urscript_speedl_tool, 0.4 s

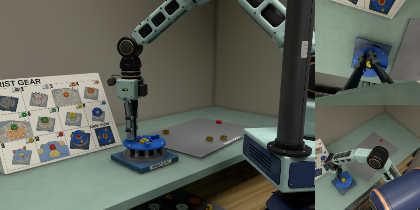R -84 297 1017, 0 100 0, 31 0 95, 11. Base. Camera 386, 0 19 98, 100 0 0

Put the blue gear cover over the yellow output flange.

speedl(in_tool([0.001, 0.000, 0.017, 0.00, 0.00, 0.00]), a=5)
rq_move(255)
set_base([0.000, 0.000, 0.000])
